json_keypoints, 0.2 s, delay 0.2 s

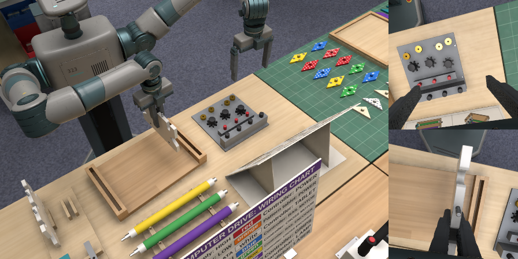R 443 139 1014, 0 0 -100, -16 99 0, 12. L 455 521 1086, 0 0 -100, 0 100 0, 128. Base. Camera 1225 -96 1902, -59 28 -76, 49 87 -6
{"right": {"points": [443.8, 139.6, 1133.6, 446.0, 123.5, 1013.7, 440.9, 155.0, 1013.6]}, "left": {"points": [455.3, 521.2, 1206.0, 455.0, 595.0, 1085.9, 455.2, 447.0, 1086.1]}, "base": [0.0, 0.0, 0.000]}

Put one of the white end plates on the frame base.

{"right": {"points": [453.2, 176.8, 1126.6, 456.1, 167.0, 1006.6, 453.0, 186.9, 1006.6]}, "left": {"points": [455.1, 521.1, 1206.0, 454.9, 595.1, 1085.9, 455.0, 447.1, 1086.0]}}
